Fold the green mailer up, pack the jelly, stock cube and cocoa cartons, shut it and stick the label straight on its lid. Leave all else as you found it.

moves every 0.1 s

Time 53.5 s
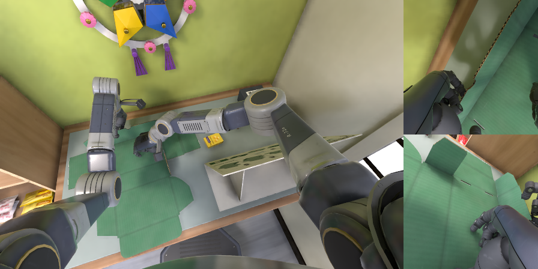C557 R446668334499600500400499502044t516507624i515587626m506544574r490540566l479539559e540583321 L416654349480580444513445417031t516484607i516419608m506456574r490460566l479461560e435618283 E494557

Ri501497501 L498505479509502493500
Rt500503501 L498507480513502494500i500506499
Rt501502501i501498501 L499509481514503496500i500505499
Ri501499500 L501510482513505498500
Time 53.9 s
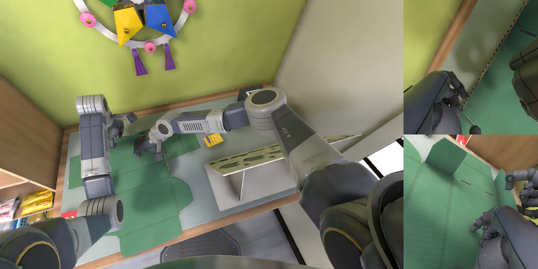C557 R446668334499600500400499502044t515507624i515587626m506544574r490540566l479539559e541583322 L416656342484590460506460408030t516484607i516422607m506456574r490460566l479461560e437626268 E494557

Rt502500501i501500500 L502511484509506499500
L502512486506505499500
Rt502499500i501501500 L503514487503503500500
Ri501502500 L503515488500501501500
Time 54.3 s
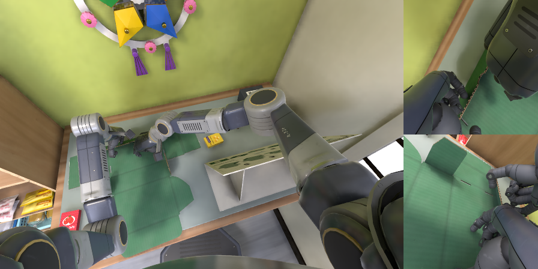C557 R446668334500600500400500502044t516506625i515587626m506544574r490540566l479539559e540583322 L417660336482594472499471404030t516484607i516423607m506456574r490460566l479461560e441630257 E494557

Rt502498500i501503500 L502512491i500503500
Rt502497501 L502510493i500503501
Rt502496501i501504501 L502509494498501500500i500504502
hold
